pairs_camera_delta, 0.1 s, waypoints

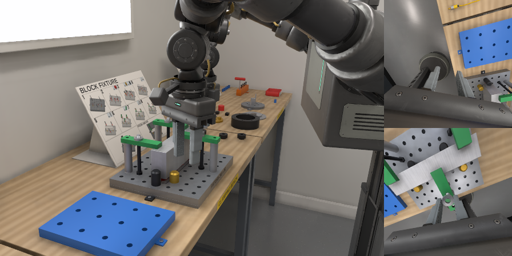R 35 -14 1088, -3 95 32, 56 -25 79, 27. L -11 52 705, -3 95 31, -64 -26 72, 39. Base. Camera 514, 3 -95 -32

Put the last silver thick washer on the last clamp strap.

R: position x=-1 y=+13 z=+5 rotation rx=-0.1 ry=+0.0 rz=+0.0 grip=-12 | L: position x=+0 y=+0 z=+0 rotation rx=-0.2 ry=+0.3 rz=-0.2 grip=+1 | base forward=+0 left=+0 turn_left=+0.0
